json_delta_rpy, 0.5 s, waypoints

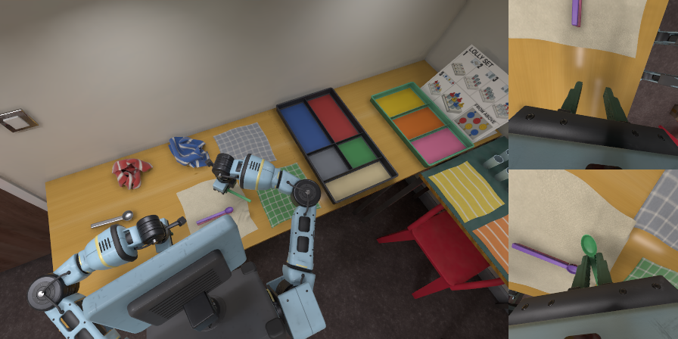R 571 -198 895, 0 0 -100, 65 -76 0, 13. L 440 75 913, 3 -7 -100, -100 9 -4, 40. Base. Camera 124 -91 1943, 41 -22 -89, -39 -92 4

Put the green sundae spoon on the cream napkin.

{"right": {"position": {"x": -25.2, "y": 27.9, "z": -3.1}, "rotation": {"roll": -0.4, "pitch": -0.1, "yaw": 16.0}, "grip": 0.07}, "left": {"position": {"x": 54.9, "y": 87.4, "z": 0.3}, "rotation": {"roll": 0.9, "pitch": 0.3, "yaw": 0.3}}}
